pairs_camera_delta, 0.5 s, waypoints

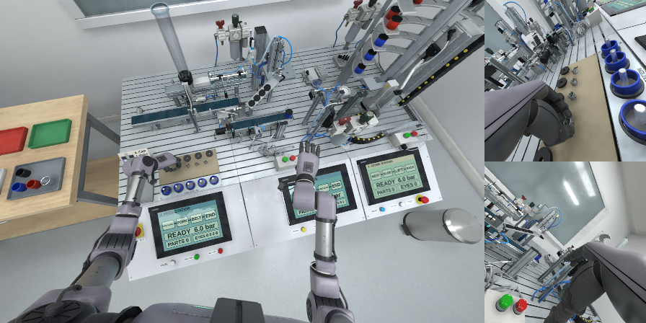R 255 -17 731, 27 -21 94, 11 -96 -24, 96, tips 15 -12 123, 26 105 124, 5 106 125, -16 106 122, -40 102 103. L -355 34 909, 2 34 94, -74 64 -22, 13, tips 15 -33 124, 22 -61 125, 5 -60 125, -11 -40 63, -27 -38 57. Base. Camera 886, 0 -36 -93

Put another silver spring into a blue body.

L: position x=+7 y=+11 z=-57 grip=-13 thumb thumb_x=+0 thumb_y=-3 thumb_z=-1 index index_x=+0 index_y=+3 index_z=-1 middle middle_x=+0 middle_y=+2 middle_z=-1 ring ring_x=+0 ring_y=-1 ring_z=-3 little little_x=+0 little_y=-1 little_z=-3 | base forward=+0 left=+0 turn_left=+0.0
